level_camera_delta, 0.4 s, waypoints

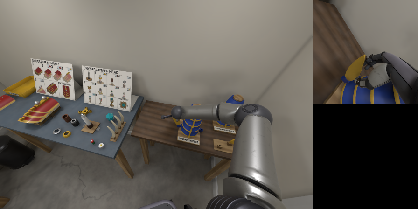R 140 622 478, 14 99 2, 21 -5 98, 34, tips 13 16 104, 20 63 105, 5 63 105, -8 34 55. Base. Head -15 46. Camera 746, 0 72 69, 100 0 0

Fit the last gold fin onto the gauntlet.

R495438500500500500501t500500500i500500500m500500500r500500500 B500500500
